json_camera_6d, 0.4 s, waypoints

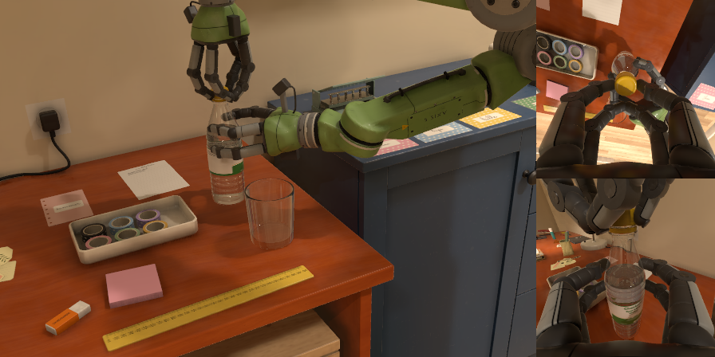R -79 -83 1099, -92 -1 38, 35 -44 83, 38, tips 18 -29 146, 18 26 145, -18 32 145, -18 -35 146. L -72 -148 1050, 6 89 45, 77 -33 55, 24, tips 19 20 145, 18 -20 145, -18 -5 145, -18 5 145. Camera 546, -6 -89 -44
{"right": {"position": [-0.079, -0.083, 1.099], "rotation": [-0.156, -0.900, -0.407, 0.350, -0.436, 0.829], "gripper": 0.038, "thumb": [0.018, -0.029, 0.146], "index": [0.018, 0.026, 0.145], "middle": [-0.018, 0.032, 0.145], "ring": [-0.018, -0.035, 0.146]}, "left": {"position": [-0.072, -0.148, 1.050], "rotation": [-0.635, -0.314, 0.706, 0.770, -0.326, 0.548], "gripper": 0.024, "thumb": [0.019, 0.020, 0.145], "index": [0.018, -0.020, 0.145], "middle": [-0.018, -0.005, 0.145], "ring": [-0.018, 0.005, 0.145]}}

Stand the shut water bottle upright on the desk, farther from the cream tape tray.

{"right": {"position": [-0.077, -0.080, 1.100], "rotation": [-0.159, -0.899, -0.409, 0.335, -0.439, 0.834], "gripper": 0.023, "thumb": [0.018, 0.001, 0.134], "index": [0.020, -0.014, 0.126], "middle": [-0.016, -0.010, 0.126], "ring": [-0.016, 0.010, 0.127]}, "left": {"position": [-0.073, -0.147, 1.050], "rotation": [-0.625, -0.317, 0.714, 0.779, -0.321, 0.539], "gripper": 0.028, "thumb": [0.019, 0.022, 0.146], "index": [0.018, -0.021, 0.146], "middle": [-0.018, -0.006, 0.145], "ring": [-0.018, 0.006, 0.145]}}
